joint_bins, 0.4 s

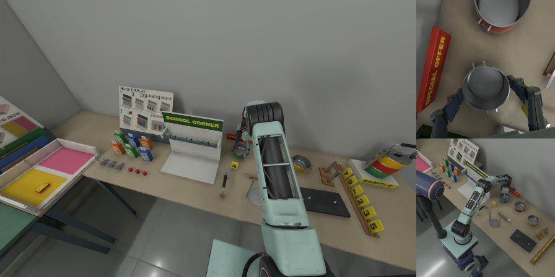R joints -16 63 -14 63 15 55 57, 661 104 51, 0 0 -100, -82 -57 0, 105. Torso joints 398. Base. Camera 0 156 740, 70 19 -69, 25 -97 0

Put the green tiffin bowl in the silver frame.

123 91 121 160 128 134 139 174 128 128 128 128
